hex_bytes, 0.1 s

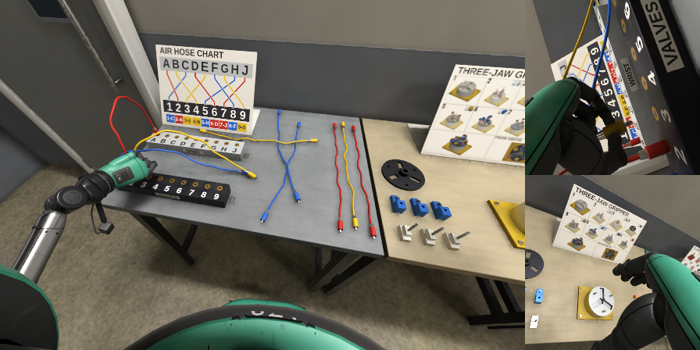R 522 58 152, 0 100 1, 58 -1 82, 96, tips 15 -12 123, 21 106 124, 4 106 125, -13 107 122, -28 104 102. L -375 455 409, -35 46 82, -92 1 -40, 3, tips 19 -34 106, 19 -57 108, 6 -46 62, -10 -44 55, -22 -43 50. Base. Head 5 48. Camera 550, 0 78 62, 100 0 0

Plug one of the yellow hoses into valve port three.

800800800800800800000800800800800800800800800800800800800800800800800800800800800800FFF800800800800800800800800800800800800800800800800800800800800
